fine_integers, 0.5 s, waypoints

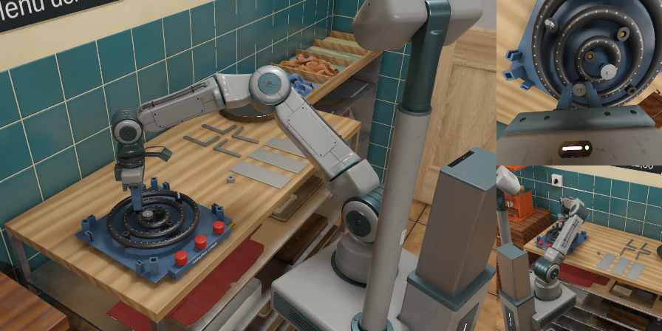R 544 347 75, 0 0 -100, -82 57 0, 24. Base. Camera -450 825 845, 64 -56 -53, -65 -76 0
54414,34739,7451,-14555,27815,-18,2440,0,0,0

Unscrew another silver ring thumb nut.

54511,34862,7415,-13983,28119,-20,3640,-2,5,3
